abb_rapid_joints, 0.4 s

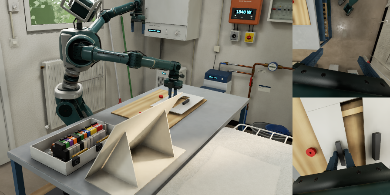R joints 86 23 -101 52 -85 77 -19, 607 -209 36, 0 0 -100, 74 -67 0, 22. L joints 139 51 -114 81 -63 110 -117, 447 343 392, 0 0 -100, -57 82 0, 110. Torso joints 421. Base. Camera 155 -1805 624, 16 93 -34, 99 -16 4
T_ROB_R: MoveAbsJ [85.5,23.2,-101.4,52.2,-85.0,77.3,-19.2], vmax, fine, tool0;
T_ROB_R: g_MoveTo 21.6;
T_ROB_L: MoveAbsJ [139.2,51.2,-114.0,80.9,-62.9,110.0,-116.8], vmax, fine, tool0;
T_ROB_L: g_MoveTo 110.0;
Set_torso [420.9];
Set_base [0.0,0.0,0.0];

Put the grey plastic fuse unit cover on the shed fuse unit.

T_ROB_R: MoveAbsJ [85.7,23.2,-101.3,52.1,-84.9,77.5,-19.3], vmax, fine, tool0;
T_ROB_R: g_MoveTo 0.4;
